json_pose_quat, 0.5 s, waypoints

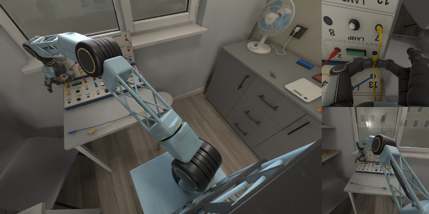R 900 439 73, 21 6 -98, -4 100 5, 4, tips 0 -16 159, 30 94 177, 0 10 161, -30 108 171. Base. Camera 5 169 693, 54 -27 -80, -46 -89 0
{"arm": {"position": [0.900, 0.439, 0.073], "rotation": [0.104, -0.019, 0.994, 0.029], "gripper": 0.004, "thumb": [0.000, -0.016, 0.159], "index": [0.030, 0.094, 0.177], "middle": [0.000, 0.010, 0.161], "ring": [-0.030, 0.108, 0.171]}, "base": [0.000, 0.000, 0.000]}

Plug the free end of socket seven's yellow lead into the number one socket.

{"arm": {"position": [0.897, 0.438, 0.073], "rotation": [0.101, -0.018, 0.994, 0.028], "gripper": 0.000, "thumb": [0.000, -0.008, 0.155], "middle": [0.000, -0.002, 0.154], "ring": [-0.030, 0.107, 0.170]}}
